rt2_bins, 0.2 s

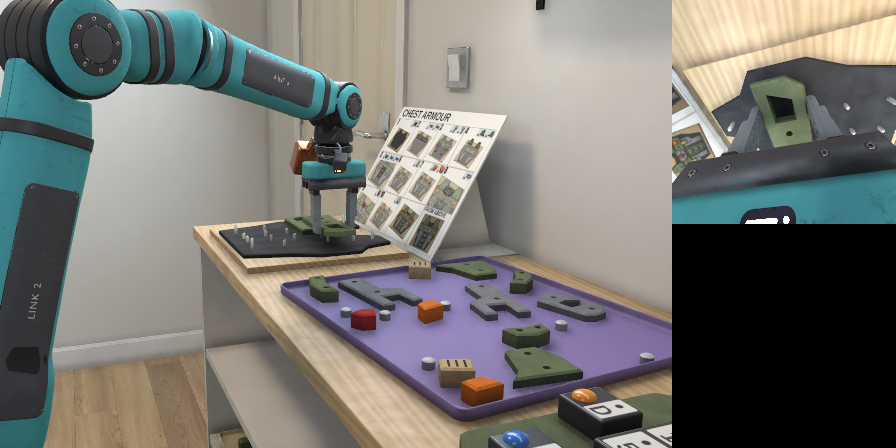R 548 527 61, 0 2 -100, -97 -23 0, 56. Base. Camera 372 -739 333, 14 97 -21, 99 -14 0

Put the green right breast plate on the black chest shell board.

0 127 128 124 128 128 128 148 128 128 128
